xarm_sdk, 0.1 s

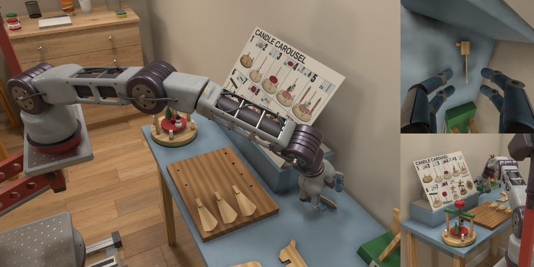R 966 -578 64, 51 -4 -86, 84 23 49, 51, tips 18 -34 147, 18 33 147, -18 33 147, -18 -33 147. Base. Camera 416 -952 727, 32 72 -62, 91 -41 0
arm.set_servo_cartesian([965.7, -577.8, 64.0, 150.3, 8.7, 100.3])
arm.set_gripper_position(344)
arm.move_thumb(18.3, -33.5, 146.6)
arm.move_index(18.4, 33.5, 146.9)
arm.move_middle(-18.4, 33.1, 146.7)
arm.move_ring(-18.4, -33.1, 147.0)
base.move(0.0, 0.0, 0.0)

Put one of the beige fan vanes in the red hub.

arm.set_servo_cartesian([976.7, -579.0, 42.6, 150.9, 8.3, 100.4])
arm.set_gripper_position(217)
arm.move_thumb(18.3, -22.8, 146.6)
arm.move_index(18.4, 22.9, 146.9)
arm.move_middle(-18.4, 22.5, 146.7)
arm.move_ring(-18.4, -22.5, 147.0)
base.move(0.1, 0.0, 0.0)
